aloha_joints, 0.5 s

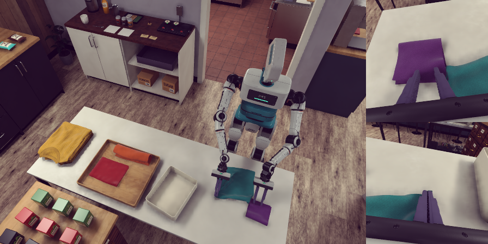R joints 69 3 -109 33 27 -24 82, 787 -96 25, 82 7 -56, 9 -100 0, 2. L joints 46 13 -43 59 13 -55 37, 727 186 20, 67 4 -74, 6 -100 0, 38. Torso joints 399. Base. Camera 1559 -15 1721, -59 -25 -77, -39 92 -1
[0.803, 0.234, -0.744, 1.032, 0.228, -0.957, 0.651, 0.30, 1.211, 0.057, -1.894, 0.578, 0.465, -0.416, 1.436, 0.02, 0.399, 0.000, 0.000, 0.000]

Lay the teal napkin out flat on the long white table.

[0.804, 0.232, -0.744, 1.023, 0.232, -0.954, 0.649, 0.30, 1.234, 0.036, -1.902, 0.524, 0.820, -0.424, 1.114, 0.12, 0.399, 0.000, 0.000, 0.000]
